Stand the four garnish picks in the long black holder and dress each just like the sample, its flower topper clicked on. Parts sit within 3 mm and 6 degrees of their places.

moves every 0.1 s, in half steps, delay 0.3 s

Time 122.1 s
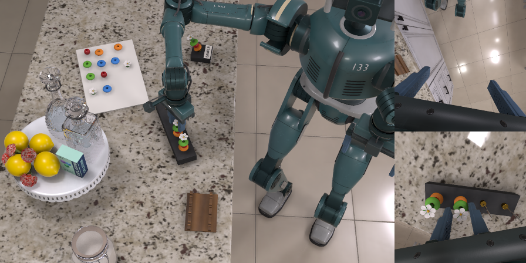C556 R488859502500600499437500577032e490813577 L605796430500600499583499445110e669774445

R465472572494518508509
R452486589491522511500
R448498594493524512500
R445504594494524513500
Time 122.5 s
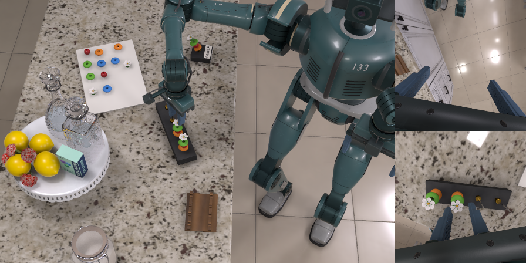C556 R487852506498600498439500579032e490812581 L605796429500600499583499445110e669774445

R446504593496524512500
R446506593496524512500
R447508591496524512500
R447508591496524515500
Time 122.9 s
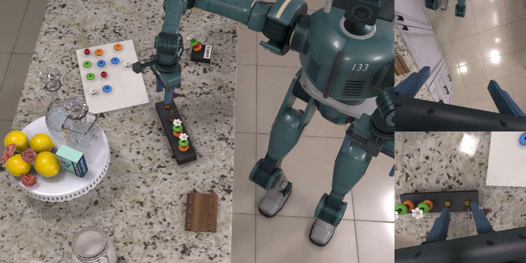C556 R476851526489599494454500589041e495817601 L605796430500600499583499445110e669774445

R449506592496524515500e542530557 Le500500500
R447504591497526513500
R446502590497526513500
R446508593499524514500
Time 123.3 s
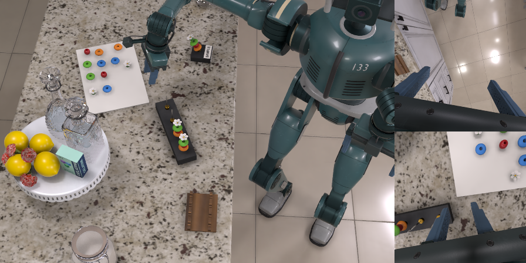C556 R465852546478597493470500595041e504822616 L605796430500600499583499445110e669774445

R446512593500524516500
R447520591500524516500e536522529
R450526588500524516500
R454536583502522514500
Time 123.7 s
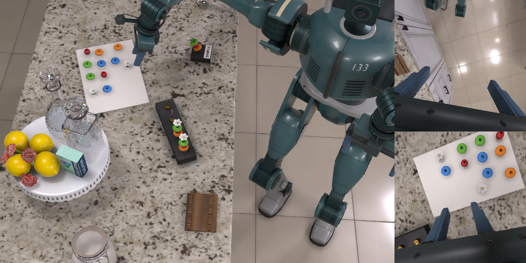C556 R453853566467594496489501599041e513827626 L605796430500600499583499445110e669774445

R456546580500522513500
R459546570501518511500
R467540558502516510500e515510510
R476528540501512508500
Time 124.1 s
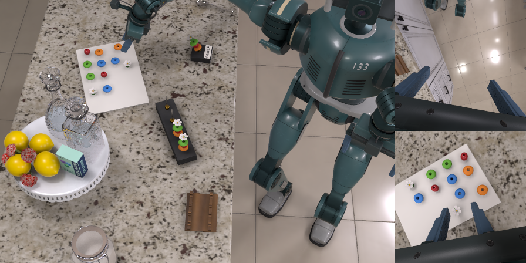C556 R443859586457590503506500600041e520831632 L605796430500600499583499445110e670774445

R483516525501506506500
R493508512
R499504504500502500500
hold
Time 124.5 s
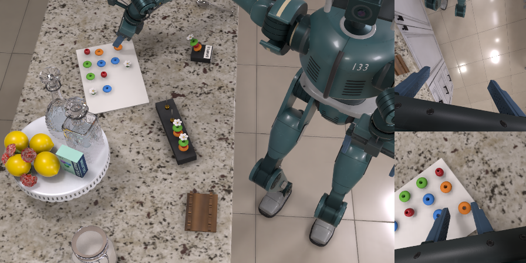C556 R436868599452587509518500598041e524832634 L605796430500600499583499445110e670774445

hold
R498514499
R498528499
R498534499
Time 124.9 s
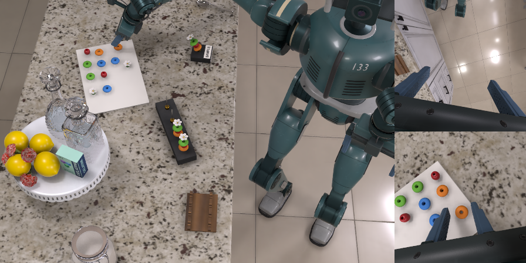C556 R435869600451587510520500598041e524832634 L605796430500600499583499445110e670774445

R500532500
R500522500
R500514500
hold
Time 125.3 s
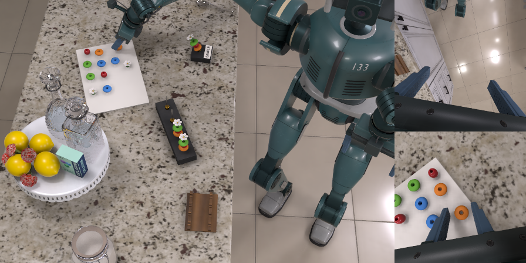C556 R434873600451587510520500598041e524832634 L605796430500600499583499445110e670774445

hold
hold
R500500500500500500480
hold
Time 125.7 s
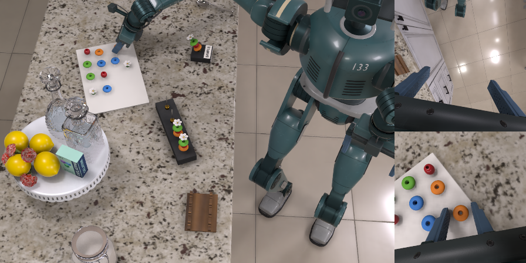C556 R434877600451587510520500598041e525832634 L605796430500600499583499445110e670774445

hold
hold
hold
hold
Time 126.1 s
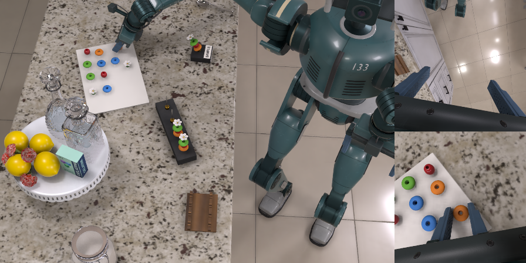C556 R434877600451587510520500598028e525832634 L605796430500600499583499445110e670774445

R500488500e498504499
R500468500500500500490e497504497
R500460500e498502499
R501464498
R501478498
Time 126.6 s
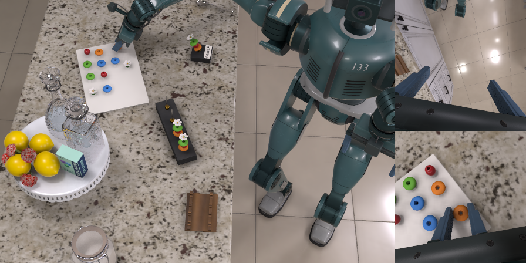C556 R434875600451587510520500598028e525832634 L605796430500600499583499445110e669774445

R500490500
hold
hold
R512486479500494500500
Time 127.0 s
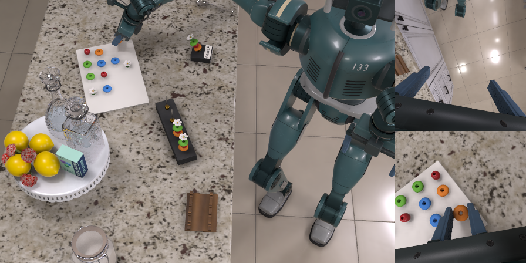C556 R435869600451587510520500598027e524832634 L605796430500600499583499445110e669774445

R525468456500488500500
R537452435500482500500
R543444421500476500500e488496493
R545444415500474500500e483498489
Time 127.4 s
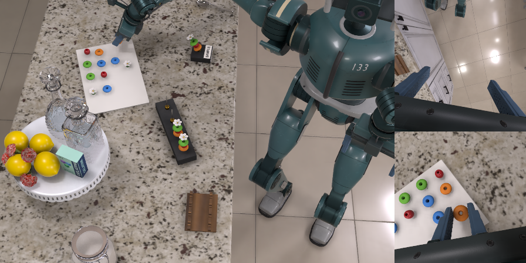C556 R436867597451587508517500599027e524832634 L604796430500600499583499445110e669774445

R550450412500474500500e477498481
R554464407500472500500e475494480
R556476404500470497500e474490482
R556488404500470497500e474488482
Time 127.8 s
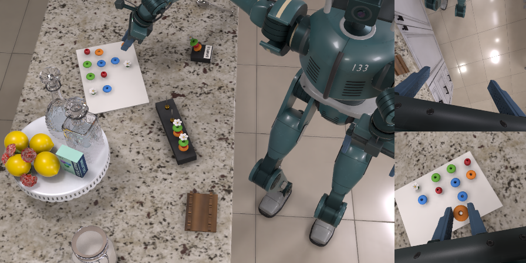C556 R445855580449586500500500600027e522831633 L605796430500600499583499445110e669775445

R558494403500470500500e470486476
R558498403500470500500e467486471
R558500403498470499500
R556500401498470499500
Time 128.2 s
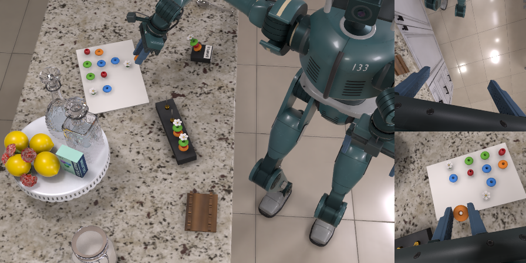C556 R457850559451587489478500597027e516829629 L605796430500600499583499445110e669774445

R557500400500470500500
R557498400500470500500
R555498403498470499500
R546502417498474499500
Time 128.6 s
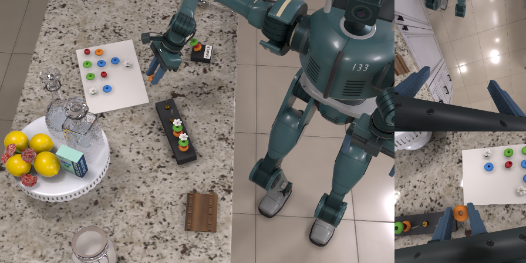C556 R469850538455587478457500590027e508825621 L605796430500600499583499445110e669774445

R537508435500480500500
R524514460500488500500
R512518482
R504514495498498499500
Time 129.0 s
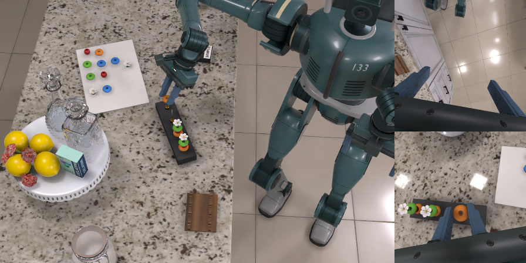C556 R480850518460587470440500580027e500820609 L605796430500600499583499445110e669774445

hold
hold
hold
R499502502
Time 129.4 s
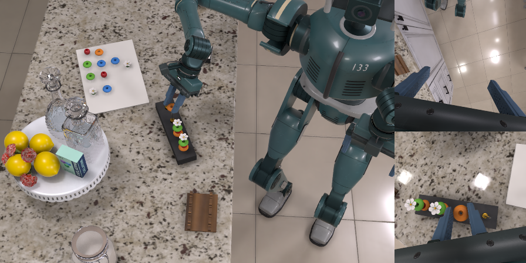C556 R483853515462587468436500577027e498819605 L605796430500600499583499445110e669774445

R499506502
R500514500
R500524500
R500540500
R500552500
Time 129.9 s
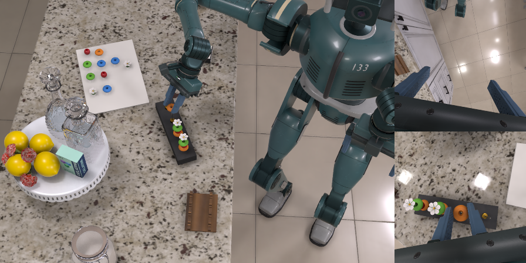C556 R482854515462587468436500577027e498819606 L605796430500600499583499445110e669774445

R500550500
R500542503
R500528503
R500516500
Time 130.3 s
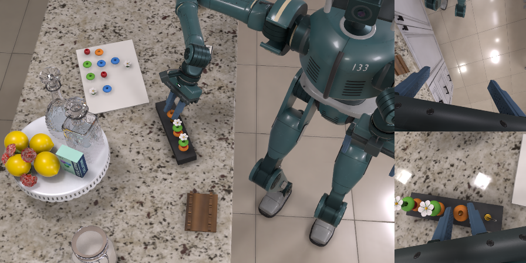C556 R482863515462587468436500577027e498820606 L605796430500600499583499445110e669774445

hold
R500502500500500500515
R500502500500500500510
hold
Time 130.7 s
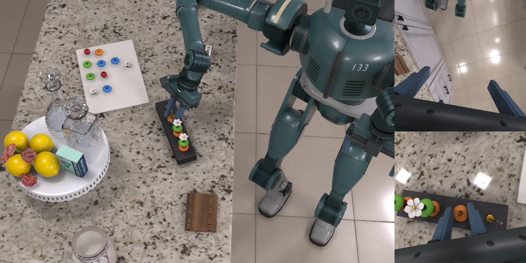C556 R482868515462587468436500577027e498821607 L605796430500600499583499445110e669774445

hold
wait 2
R502476501
R503450503
R501426508
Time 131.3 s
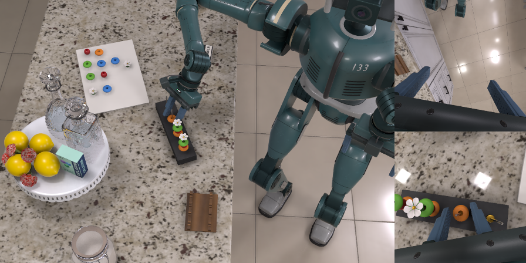C556 R482869515462587468436500577037e498821607 L605796430500600499583499445110e669774445

R492418517500504500495
R461440536500514500500
R432476556500522500500
R415496568500524500500
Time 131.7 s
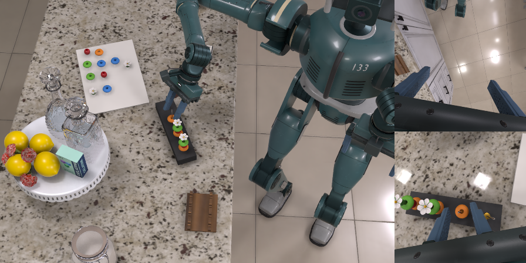C556 R483859516462587468436500577037e499820607 L605796430500600499583499445110e669774445

R414504569502526501500
R417506569502526501500e520516526 Le500498500
R418506570500526500500
R418510570500526500500
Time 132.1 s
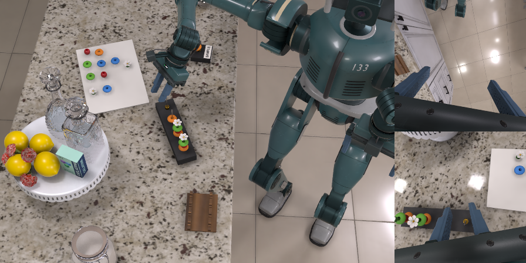C556 R470851526458587473447501585032e502821613 L605796430500600499583499445110e669774445

R423516571502524501500
R425522568502524501500
R425528568500524500500
R425538565499524502500
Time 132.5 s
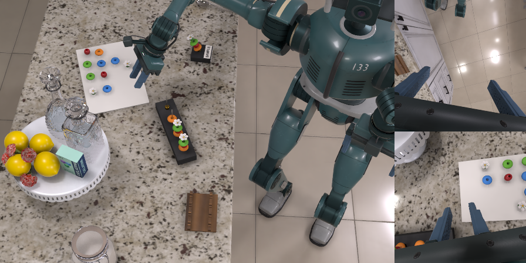C556 R453853542454587482465500594032e506824618 L605796430500600499583499445110e669774445

R428544561499522502500e501506498
R438542552502520501500
R451534542502516501500
R466526529502512501500
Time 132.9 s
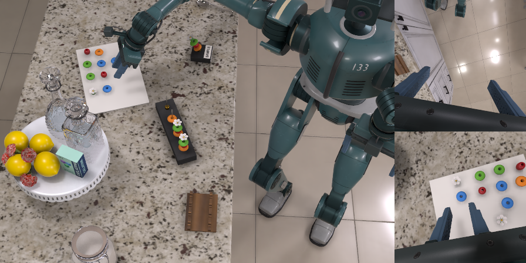C556 R437859556451587490482501598032e508824621 L605796430500600499583499445110e670774445

R479518519500508500500
R491508508
hold
R500500500
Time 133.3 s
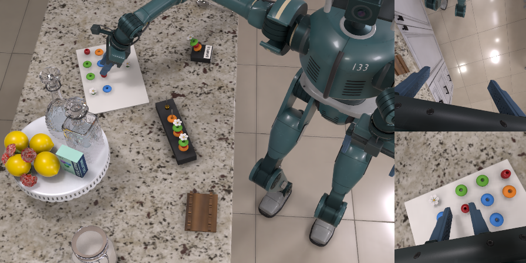C556 R426867566450587497494500600032e507824619 L605796430500600499583499445110e670774445

hold
hold
R500512500
R501526498
R501534498
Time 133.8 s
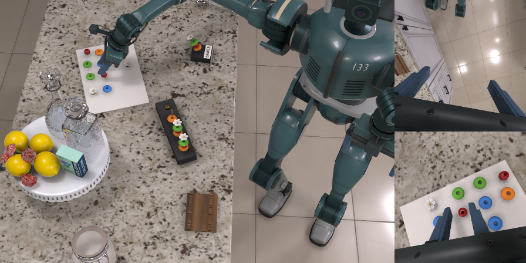C556 R424868567450587498495500600032e507824619 L605796430500600499583499445110e670774445

R500534500
R500524500
R500514500
R501506498
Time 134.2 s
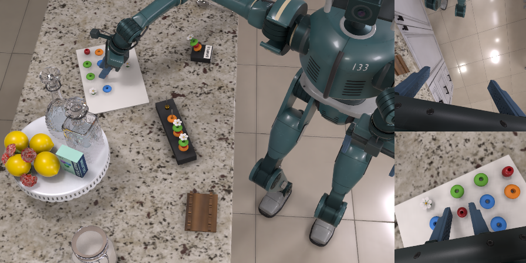C556 R425874567450587498495500600032e507824619 L605796430500600499583499445110e670774445

hold
R500500500
R500500500500500500480
hold
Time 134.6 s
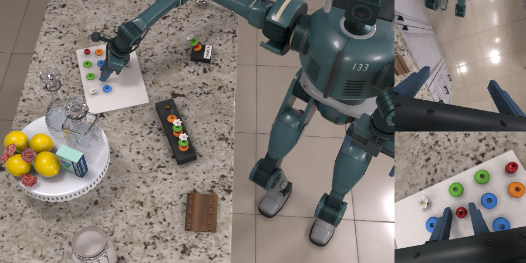C556 R425876567450587498495500600032e507824619 L605796430500600499583499445110e670774445

hold
hold
R500496500
R500478500499500502492
R498460499
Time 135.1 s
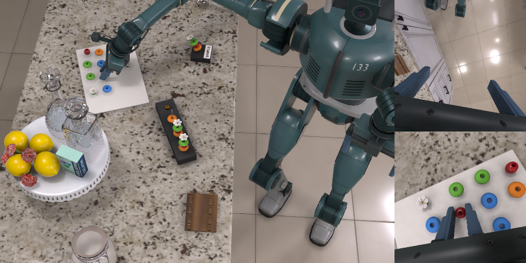C556 R425876567450587498496500600019e507824619 L605796430500600499583499445110e670774445

R500458500
R502468501
R502484501
hold
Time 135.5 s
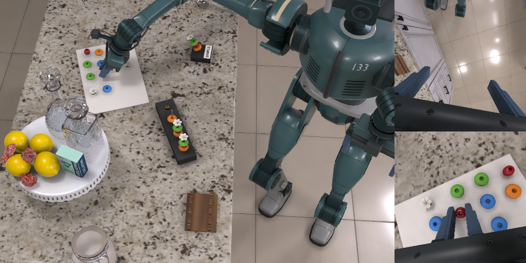C556 R425872567450586497495501600019e507824620 L605796430500600499583499445110e670774445

hold
R513486487500496500500
R530470473500490500500
R548456459501486498500e505506504
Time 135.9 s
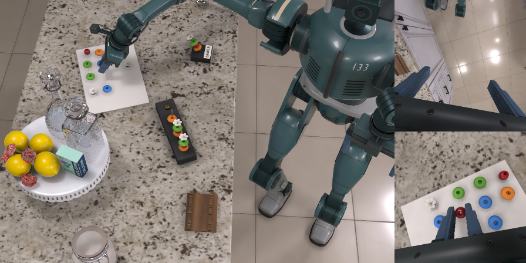C556 R425868567450586497495501600019e507824620 L605796430500600499583499445110e670774445

R558448449501482498500e502508501
R565448442500478500500
R568454437500478500500
R574464434501476498500
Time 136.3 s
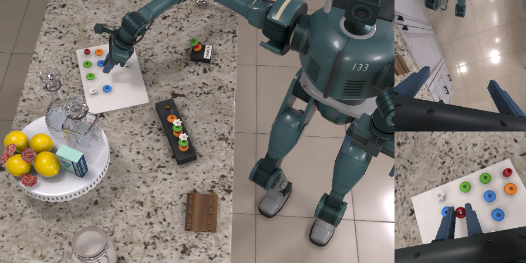C556 R431862562450587494489500599019e508824620 L605796430500600499583499445110e670774445

R575472432501476498500
R575484432498476499500
R576494428498474499500
R579500427500474500500
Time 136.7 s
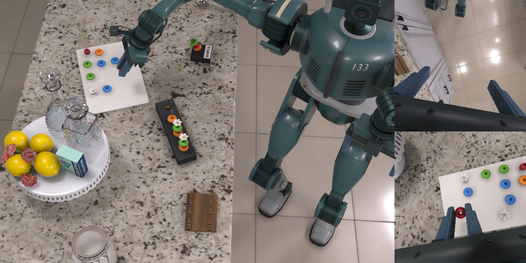C556 R445852549452586487473500596019e507824619 L605796430500600499583499445110e669774445

R579502430500474500500
R579500430498474499500
R577500433500476497500
R569502440501480498500
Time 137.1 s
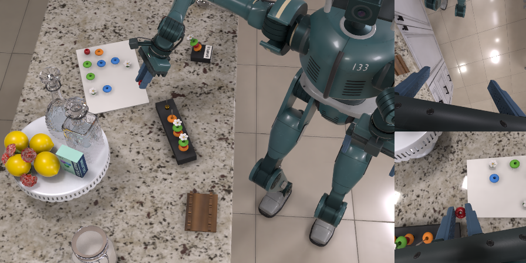C556 R462850533455586478456500590019e504822616 L605796430500600499583499445110e669774445

R554506451500484500500
R535512469500488500500
R518516484
R508512493498498499500
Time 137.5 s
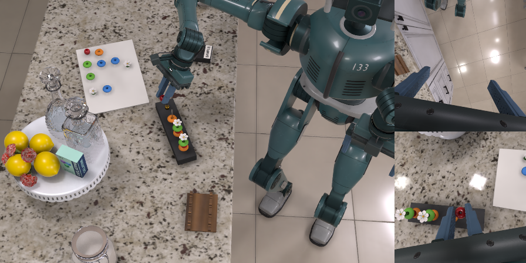C556 R478850519460587471441500581019e499819608 L605796430500600499583499445110e669774445

hold
R499500502
hold
hold
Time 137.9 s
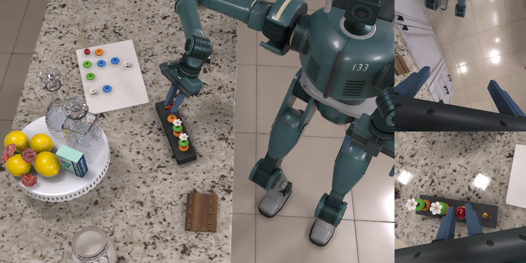C556 R483853514462587468436500577019e497819605 L605796430500600499583499445110e669774445

hold
R499502502
R497508503
R499520504
R500534503
R500546500
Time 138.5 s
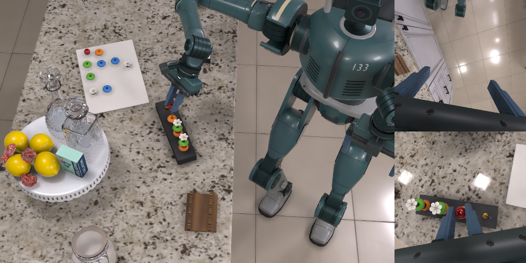C556 R483853515462587468436500577019e498819605 L605796430500600499583499445110e669774445

R500552500
R500542500
R500524500
hold
